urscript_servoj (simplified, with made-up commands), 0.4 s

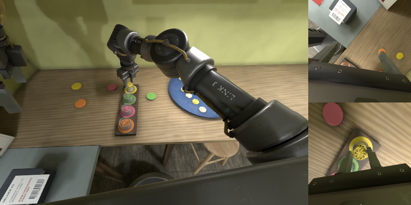R joints 98 -20 -121 33 -66 29 -70, 662 58 75, 13 12 -98, 64 -76 0, 39. L joints 156 25 -133 122 -77 49 93, 383 305 327, -11 28 -95, 93 36 0, 110. Torso joints 655. Base. Head -9 52. Camera 125 -11 544, 61 -9 -78, -15 -99 0
right: servoj([1.7074, -0.3457, -2.1104, 0.5681, -1.1483, 0.5117, -1.2261])
right: rq_move(166)
left: servoj([2.7237, 0.4305, -2.3172, 2.1253, -1.3430, 0.8536, 1.6187])
left: rq_move(0)
set_torso([0.655])
set_base([0.000, 0.000, 0.0000])
set_head([-0.1512, 0.9001])

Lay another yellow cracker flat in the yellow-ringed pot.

right: servoj([1.7076, -0.3426, -2.1073, 0.5727, -1.1487, 0.5083, -1.2262])
right: rq_move(131)
set_base([0.000, 0.000, -0.0005])
